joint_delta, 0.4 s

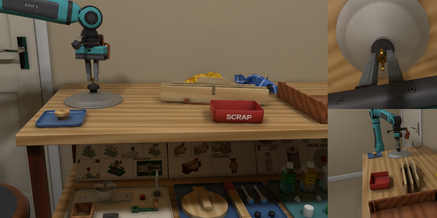R joints -24 -6 107 0 79 -58, 546 211 92, 0 0 -100, -99 14 0, 17. Camera 885 -959 340, -5 95 -30, 100 6 1

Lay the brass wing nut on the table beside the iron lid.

R562524453500523438483
